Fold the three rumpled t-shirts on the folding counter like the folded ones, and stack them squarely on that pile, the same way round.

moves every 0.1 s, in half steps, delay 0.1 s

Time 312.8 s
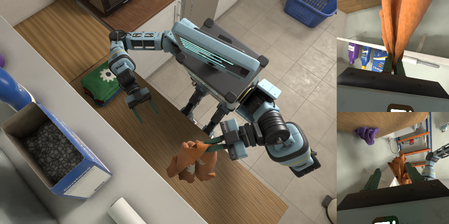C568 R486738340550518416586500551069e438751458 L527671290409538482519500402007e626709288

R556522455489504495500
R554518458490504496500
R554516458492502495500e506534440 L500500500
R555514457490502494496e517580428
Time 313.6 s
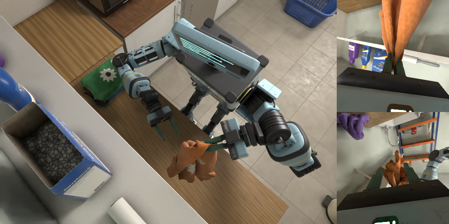C568 R510745320547501412588500547057e443767432 L527670290409537482519500402007e626708289

R549504451489504495500
R549504448489504495500
R551502449490504494500
R548500450490504494500
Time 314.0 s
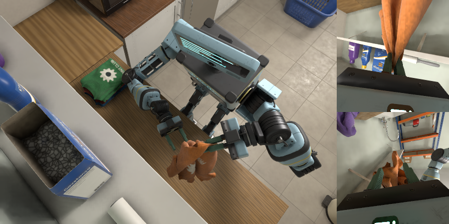C568 R521746309545492411589500545054e455782418 L527671290409538482519500402007e626708289

R546498449490504496500
R544498448494502499503
R539496444
R535494437500500500495
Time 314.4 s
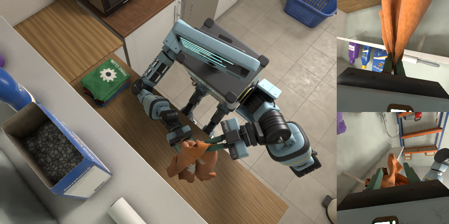C568 R531746298543486411590500543057e468790406 L527671290409537482519500402007e626708289

R531490432
R527486427
R520486437
R516488451
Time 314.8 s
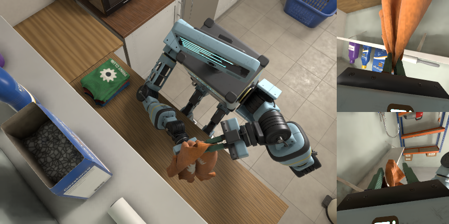C568 R537743283543486411590500543052e477785394 L527671290409537482519500402007e626708289

R508494472
hold
R498500499
R500500500500500500460
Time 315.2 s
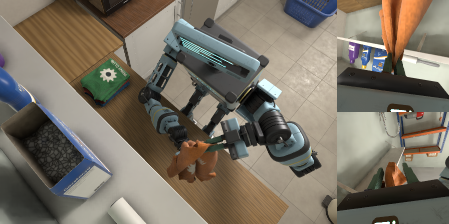C568 R539742278543486411590500543052e480781388 L527671290409537482519500402007e626708289

R500500500500500500460
R500500500500500500460
R500500500500500500466
hold
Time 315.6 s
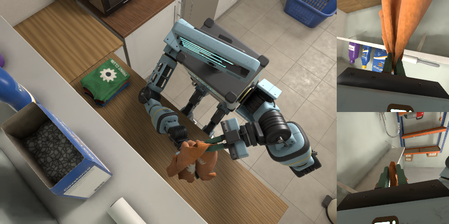C568 R539742278543486411590500543012e480781388 L527671290409537482519500402007e626708289

hold
hold
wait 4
R492486509501502503500 L500500500499502497500
R482472522499502509500 L503498499500502496500
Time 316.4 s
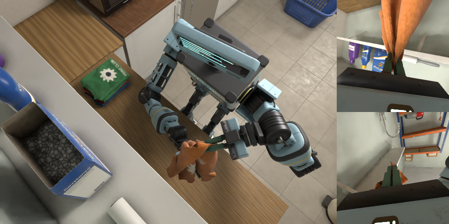C568 R539742278543486411590501543002e480780388 L527671290409538482519500402007e626708289

R472456534498502515500 L502496501501500494500
R466444543497502517500 L502498501501500491500
R464436546497502520500 L503498499502500489500
R467436545497502520500e436424526 L504496498502500489500
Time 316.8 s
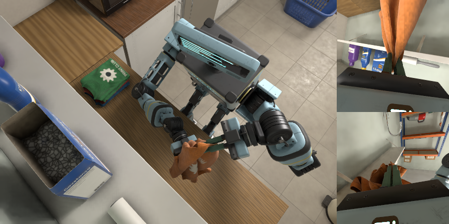C568 R533732286542489410590511541002e472774391 L527670290411543483519500402007e625706289

R468432544496502521500 L506494499502500489500
R472432541496502521500 L506496499502502489500
R474430542496500521500 L504496498503502488500
R475430541496498521500 L504494498503500488500
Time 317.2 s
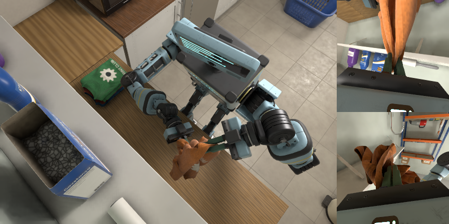C568 R526717295542493410588526539002e459758397 L529669289415550484518500402007e622703290

R477426540493496522500 L506494499501502487500
R480426539492494524500 L506494499501502487500
R481426538491492525500 L506494499502502485500
R481428538490490524500 L504494500501504484500
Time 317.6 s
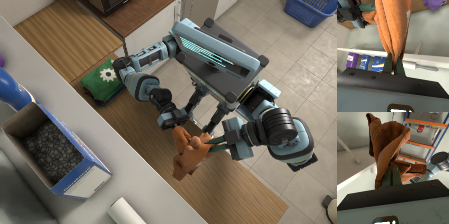C568 R521701304546495411581542540002e451738405 L530668289420559486517500401007e618699292

R480424539490490524500e490418550 L504494500501504484500
R483424539490492524500 L504494500502504485500
R486422538490492524500 L507492500502504485500
R489424536492490524500 L507492500502502485500
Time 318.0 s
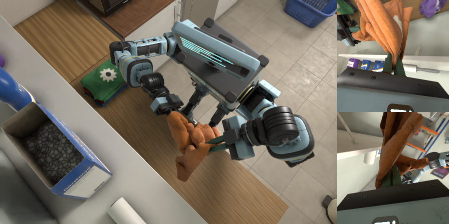C568 R517685312553497415569559541002e449721415 L531667289427568490514500401007e613695295

R489422536491490525500 L507490500502502485500
R491422534490492524500 L506490499501504487500
R492420532490492524500 L506490499501504487500
R494422529491492522500 L507490500502504485500
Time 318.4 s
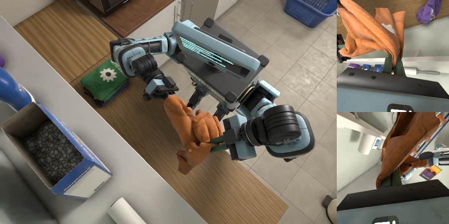C568 R514668319558501419555573540002e450716416 L532665289435575493512500401007e608690299

R496436526491492518500e518466494 L506492501501502487500
R497452520493494515500 L503496502501502491540
R496474510 L503498502500500496540
R501490503 L502498501498500499540
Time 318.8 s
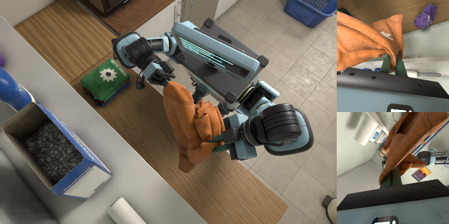C568 R513656325562505422543582539002e454710414 L533663289441581495510501400021e603686303

L499500497500500500527
L499500497500500500500
hold
hold
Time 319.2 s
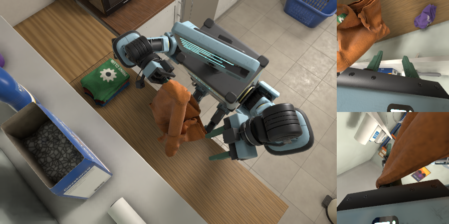C568 R513655324562505421543582539002e454709414 L533663289441581495510500400055e603685304

hold
hold
L500500500
hold
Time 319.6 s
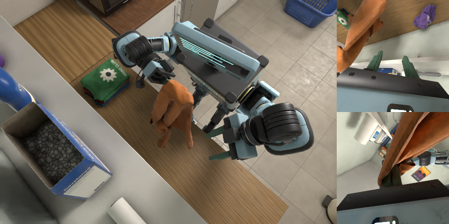C568 R513655324562505421543582539002e454709414 L533663289441581494510500401055e603685304

L501500498
hold
hold
hold
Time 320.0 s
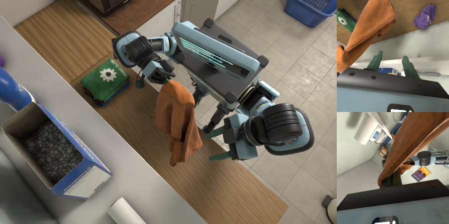C568 R513655324562505421543582539002e454709414 L533663289441581494510500401055e603685304

hold
hold
R500496504496494502500 L505500496500502500500
R499492506491488504500 L514498490501504503500
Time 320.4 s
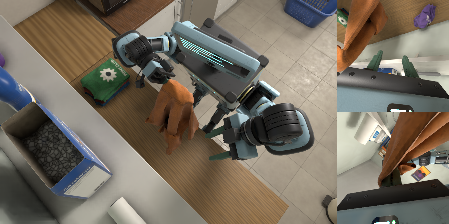C568 R513655325562505422543582539002e454709414 L533663289441581494510500400055e603685304

R498488511487482506500 L521498482500508504500
R498486515484478507500 L524498480500510504500
R500484519483474508500 L524498480500512504500
R498486518483474508500 L523498481500512504500
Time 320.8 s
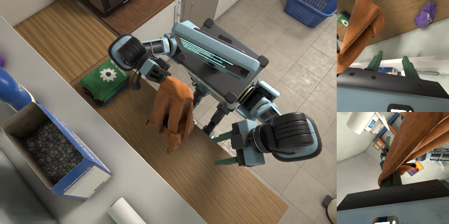C568 R513653327572500431534587536002e455713410 L538663285439579498504501400055e605687302

R499486516483474508500 L521498482500512504500e515500495
R499488516484476507500 L517498484500512504500
R498490518484476507500 L515498488501514506500
R498492518483476504500 L510500492502516508503
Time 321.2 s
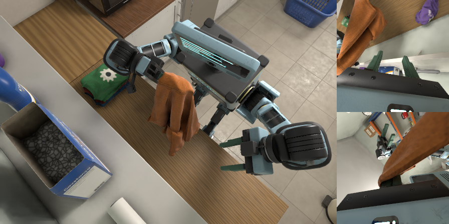C568 R513650331584497446523593530002e458716403 L542662282436577504494500400055e608687301

R498490518485478502500 L506504494503520511500
R497492517485478502500 L507508497506526513493
R499492516484480499500 L507514497508526514500
R499492516485480498500 L506518499507526516492
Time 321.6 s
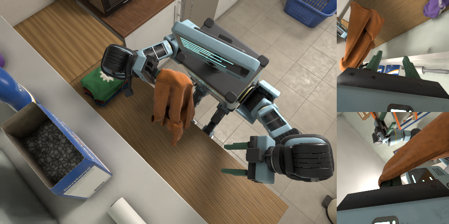C568 R512648335592493461517596522002e462717398 L544663281431571517478502403051e609691298

R498492518486480500500 L506524499505528515500
R498492518486478500500 L504526500505528515500
R499492516484480499500 L504530500508526514500
R498494515484480499500 L504536500508528514496
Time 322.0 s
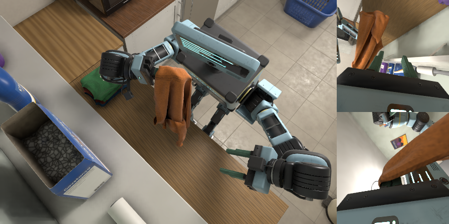C568 R511647339597489477515598514002e465717394 L545669280429562534459502409050e612699292

R498496515486480500500 L503538499506528513500
R498496515486480500500 L502538501506526513500
R499496513488482500500 L502532504504522512500
R498498511491488499500 L503524502504516509500e511526490
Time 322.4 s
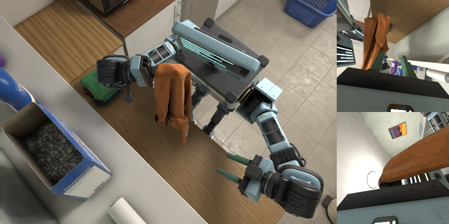C568 R511646342599487493514599505002e470715391 L545677281431553550442501419046e613709287

hold
hold
L499498502
L500502500
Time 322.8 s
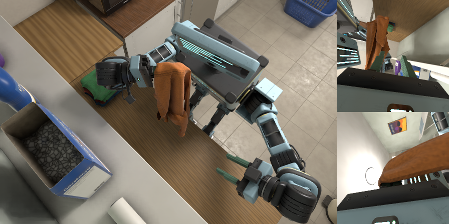C568 R511645343599486497514599503002e472713390 L546679281432550554437500422046e615713285

hold
hold
hold
hold
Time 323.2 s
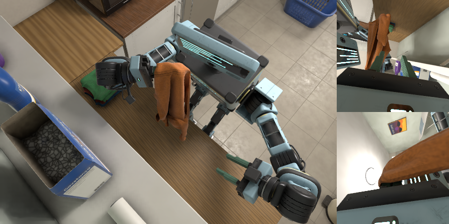C568 R511645343599486497514599503002e472714390 L546679281432550554437500422046e615713285

hold
hold
hold
hold
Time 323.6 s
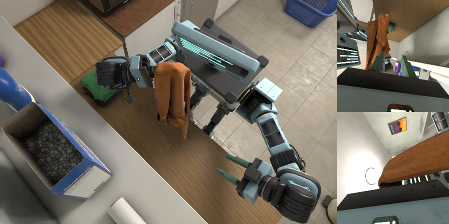C568 R511645343599486497514599503002e472714390 L546679281432550554437500422046e615713285

hold
hold
hold
hold
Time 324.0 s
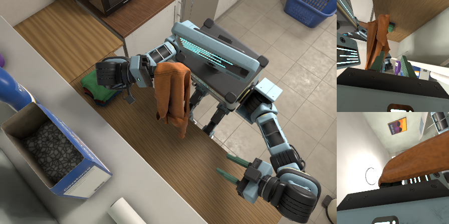C568 R511645343599486497514599503002e472714390 L546679281432550554437500422046e615713285

hold
hold
hold
hold
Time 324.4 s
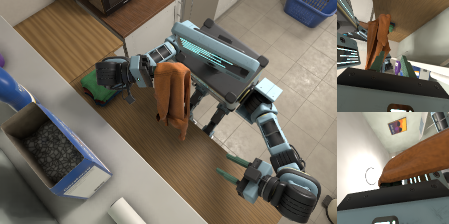C568 R511645343599486497514599503002e472714390 L546679281432550554437500422046e615713285

hold
hold
hold
hold
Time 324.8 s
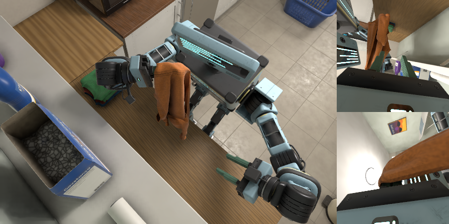C568 R511645343599486497514599503002e472714390 L546679281432550554437500422046e615713285

hold
hold
hold
hold
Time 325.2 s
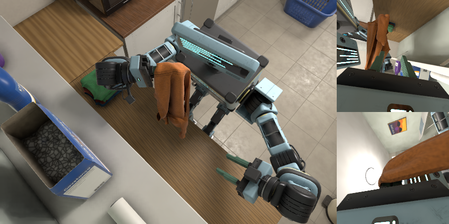C568 R511645343599486497514599503002e472714390 L546679281432550554437500422046e615713285

hold
hold
hold
hold
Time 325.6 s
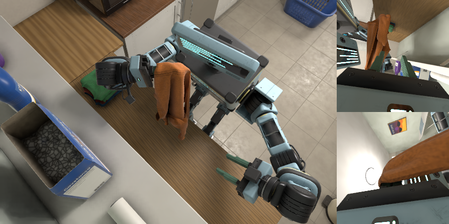C568 R511645343599486497514599503002e472714390 L546679281432550554437500422046e615713285

hold
hold
hold
hold
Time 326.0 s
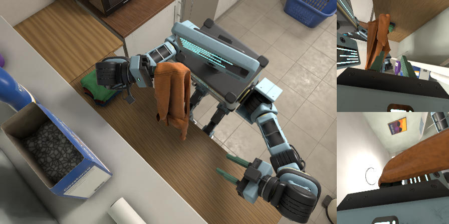C568 R511645343599486497514599503002e472714390 L546679281432550554437500422046e615713285

hold
hold
hold
hold
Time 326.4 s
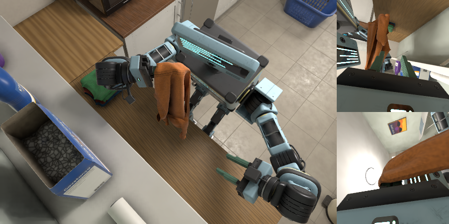C568 R511645343599486497514599503002e472714390 L546679281432550554437500422046e615713285

hold
hold
hold
hold
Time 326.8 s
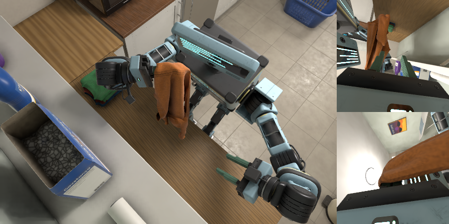C568 R511645343599486497514599503002e472714390 L546679281432550554437500422046e615713285

hold
hold
hold
hold
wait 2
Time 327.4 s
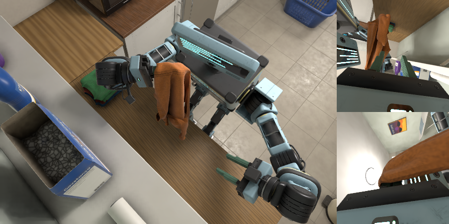C568 R511645343599486497514599503002e472714390 L546679281432550554437500422046e615713285

hold
hold
hold
R500500500536494499500e505500496 L501512506502500501504
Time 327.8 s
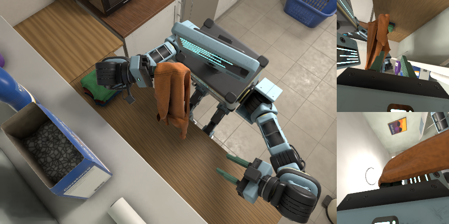C568 R511645343599486497514599503002e472714390 L546679281432550554437500422046e615713285

R500500500575488497500 L503526511502500504500
R503500499590486495500e502500497 L507540516504500505500
R501502498592488496500 L509550520506500506504
R500498500592488496500 L511552524507500507500
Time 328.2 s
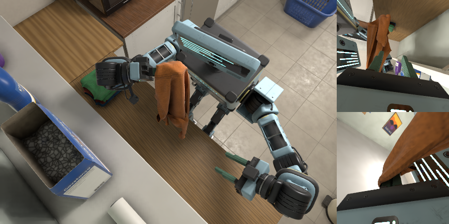C568 R511646343599486497513584553002e472714390 L546685284431547555438500422054e620719284

R501498503592486496500e501500498 L511554524506500509503
R499500502591486493500 L510554525506500509500e554552500
R502500501592486496500 L510554525506500509503
R494508494593488494500e501506498 L506564520507500504500
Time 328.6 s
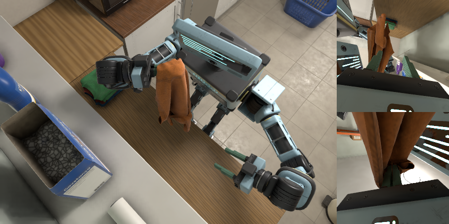C568 R511646343599486497507531595002e472713390 L548698289428540557438500421060e633730283

R504488505589488497500 L511544524505502508504e554528515
R500500500593488494500e499504497 L511558524506502506500
R502496504593486494500 L511552524506500509503
R498506496593486494500 L508560521507500507500
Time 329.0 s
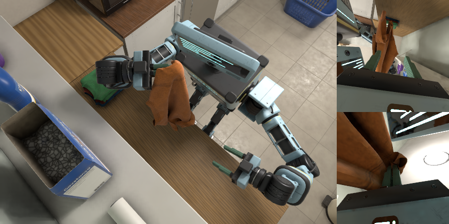C568 R511645343599486497498464593002e472713390 L550709294426534558438500422067e643739286

R500498500590486495500e502500497 L508552521505500508503
R500500500592488496500 L510556522506500506500
R502500501592486496500 L510556522506500506504
R498504496593486494500e501504498 L511558521506500506500
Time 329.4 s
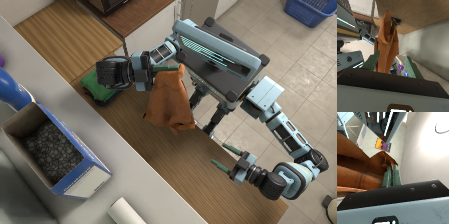C568 R511645343599486496489413549002e472713390 L552721299424527560438500421074e656741292

R498500499592488496500 L511552521506500506500
R500500500592488496500e501502498 L508544517506500506500
R501498503586488494500 L506530513
R500500500554492496500 L503516507502500501500
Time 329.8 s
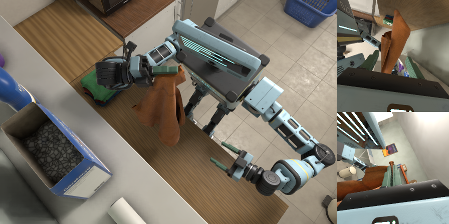C568 R511645343599486496486403483002e472714390 L554731303423521560438500421074e664741298

L502504501500500500504
L500500500500500500500
hold
L500500500500500500497
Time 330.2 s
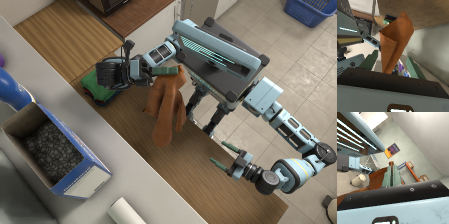C568 R511645343599486496485407467002e472714390 L554732303423521560438500421078e665741299

hold
hold
hold
hold
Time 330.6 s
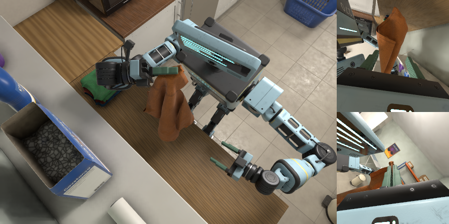C568 R511645343599486496485407467002e472714390 L554732303423521560438500421075e665741299

hold
hold
hold
hold
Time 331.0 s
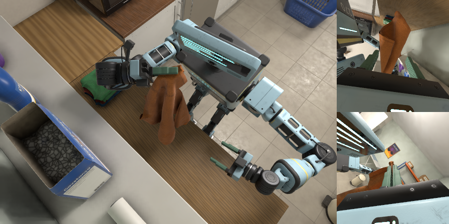C568 R511645343599486496485407467002e472714390 L554732303423521560438500421075e665741299

hold
hold
hold
hold
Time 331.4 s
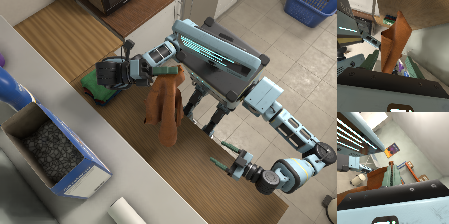C568 R511645343599486496485407467002e472714390 L554732303423521560438500421075e665741299

hold
hold
hold
hold
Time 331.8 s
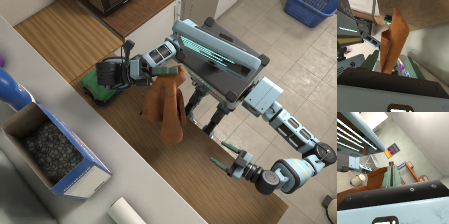C568 R511645343599486496485407467002e472714390 L554732303423521560438500421075e665741299

hold
hold
hold
hold
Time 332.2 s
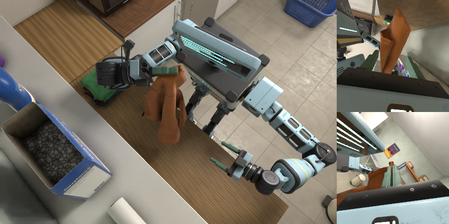C568 R511645343599486496485407467002e472714390 L554732303423521560438500421075e665741299

hold
hold
hold
hold
